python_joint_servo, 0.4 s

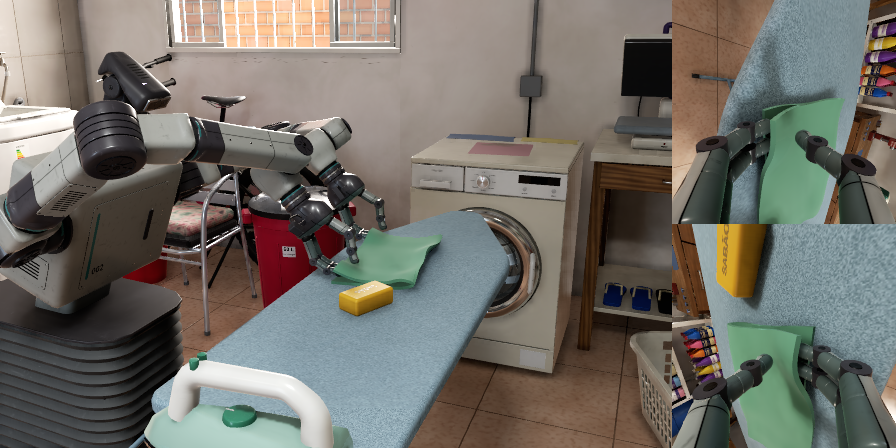R joints 148 7 -114 89 -91 62 78, 666 86 915, 62 7 -78, -77 -8 -63, 23, tips 0 -21 146, 12 20 147, -12 19 147. L joints 135 76 -98 119 -107 74 50, 637 323 914, 63 6 -78, 77 8 63, 23, tips 0 21 145, 12 -20 147, -12 -19 147. Torso joints 85. Camera 1205 -1122 1399, -40 87 -29, 91 41 -2
right.servo_j([2.588, 0.126, -1.991, 1.555, -1.591, 1.077, 1.363])
right.gripper.move(0.023)
right.move_thumb(0.000, -0.021, 0.146)
right.move_index(0.012, 0.020, 0.147)
right.move_middle(-0.012, 0.019, 0.147)
left.servo_j([2.353, 1.332, -1.711, 2.075, -1.876, 1.296, 0.881])
left.gripper.move(0.023)
left.move_thumb(0.000, 0.021, 0.145)
left.move_index(0.012, -0.020, 0.147)
left.move_middle(-0.012, -0.019, 0.147)
torso.move(0.085)

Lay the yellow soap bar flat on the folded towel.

right.servo_j([2.585, 0.180, -1.899, 1.504, -1.386, 1.218, 1.203])
right.gripper.move(0.035)
right.move_thumb(0.000, -0.029, 0.146)
right.move_index(0.012, 0.028, 0.147)
right.move_middle(-0.012, 0.028, 0.147)
left.servo_j([2.402, 1.301, -1.645, 2.017, -1.677, 1.494, 0.809])
left.gripper.move(0.024)
left.move_thumb(0.000, 0.021, 0.146)
left.move_index(0.012, -0.020, 0.146)
left.move_middle(-0.012, -0.020, 0.146)
